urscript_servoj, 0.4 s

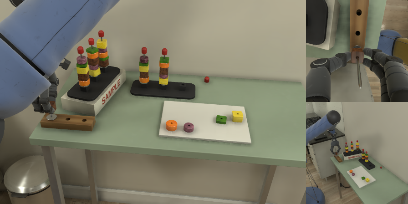R joints -45 139 45 137 -58 16 2, 533 -228 80, -3 0 -100, -99 10 3, 27, tips 0 -24 176, 15 24 178, -15 25 178. Torso joints 604. Base. Camera -336 -565 674, 83 0 -56, 1 -100 1
servoj([-0.7849, 2.4339, 0.7882, 2.3834, -1.0197, 0.2764, 0.0404])
rq_move(210)
set_thumb([0.000, -0.024, 0.176])
set_index([0.015, 0.024, 0.178])
set_middle([-0.015, 0.025, 0.178])
set_torso([0.604])
set_base([0.000, 0.000, 0.0000])

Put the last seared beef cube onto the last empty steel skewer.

servoj([-0.8227, 2.4378, 0.7700, 2.3874, -0.9997, 0.2186, 0.0408])
rq_move(235)
set_thumb([0.000, -0.011, 0.171])
set_index([0.015, 0.013, 0.174])
set_middle([-0.015, 0.014, 0.175])
set_base([0.000, 0.000, 0.0002])
